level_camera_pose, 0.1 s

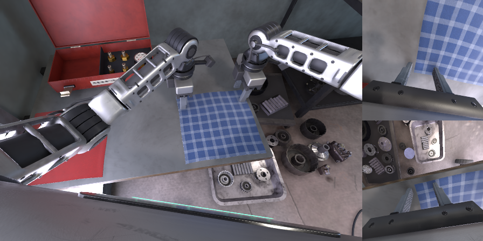R 206 482 394, 0 100 0, 14 0 -99, 52. L 2 481 364, 0 100 0, 14 0 -99, 52. Base. Head 8 60. Camera 496, 0 87 50, 100 0 0
R551621349500600500514500401052 L501620341500600500514500401052 B500500500 E500500

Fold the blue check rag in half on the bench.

R551622349500600500514500401052 L501622341500600500514500401052
